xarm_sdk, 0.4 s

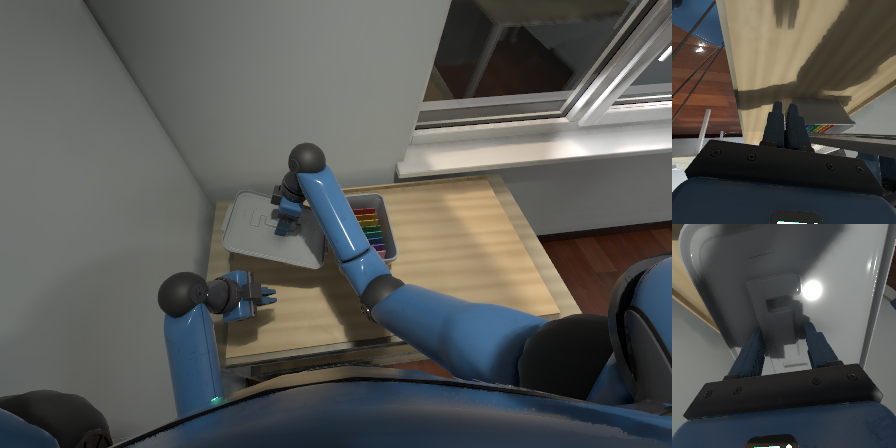R 521 79 237, 0 37 -93, -99 16 6, 56. L 333 122 201, 20 -46 -86, 98 7 19, 9. Base. Camera 100 -9 855, 54 -7 -84, -13 -99 0
right.set_servo_cartesian([520.6, 78.6, 236.5, 176.3, 21.5, -100.7])
right.set_gripper_position(509)
left.set_servo_cartesian([333.0, 122.1, 201.0, 167.4, 28.0, 88.4])
left.set_gripper_position(79)
base.move(0.0, 0.0, 0.0)

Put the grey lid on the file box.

right.set_servo_cartesian([508.9, 45.4, 276.7, 152.8, 39.9, -128.3])
right.set_gripper_position(396)
left.set_servo_cartesian([352.1, 115.8, 203.1, 173.3, 35.7, 95.8])
left.set_gripper_position(441)
base.move(0.0, 0.2, 0.0)
